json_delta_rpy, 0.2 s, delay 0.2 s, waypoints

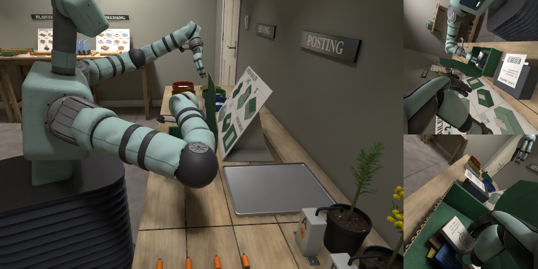R 436 -111 885, -1 0 -100, 66 75 0, 34, tips 13 15 105, 18 61 105, 4 62 105. L 629 176 1062, 35 -19 -92, 47 88 0, 74, tips 13 4 105, 18 -83 105, 3 -82 105. Base. Camera 113 -863 1318, 40 81 -44, 90 -44 1

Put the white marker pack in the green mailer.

{"right": {"position": {"x": 0.0, "y": 0.8, "z": -11.5}, "rotation": {"roll": 0.0, "pitch": -0.4, "yaw": -0.2}, "grip": 0.51, "thumb": {"thumb_x": -0.2, "thumb_y": -4.3, "thumb_z": 0.1}, "index": {"index_x": -0.1, "index_y": 3.2, "index_z": -0.1}, "middle": {"middle_x": -0.1, "middle_y": 2.9, "middle_z": -0.2}}, "left": {"position": {"x": -0.7, "y": -0.8, "z": 0.6}, "thumb": {"thumb_x": 0.1, "thumb_y": 0.5, "thumb_z": -0.2}, "index": {"index_x": 0.0, "index_y": 0.1, "index_z": 0.7}, "middle": {"middle_x": 0.0, "middle_y": -0.8, "middle_z": 0.0}}, "base": {"forward": 0.1, "left": -0.1, "turn_left": 0.0}}
